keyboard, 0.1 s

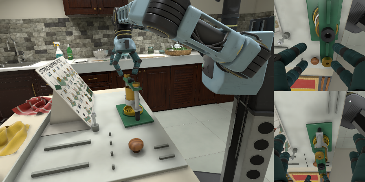R -78 136 854, 5 97 -25, 98 0 21, 112, tips 18 -66 131, 19 66 131, -19 66 131, -19 -66 131. L -46 148 657, 4 98 -19, 97 1 25, 43, tips 19 30 131, 19 -30 131, -19 -30 131, -19 30 131. Base. Camera 377, -1 34 94, 100 4 0

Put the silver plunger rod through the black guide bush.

L> a6 s5 i1 q3
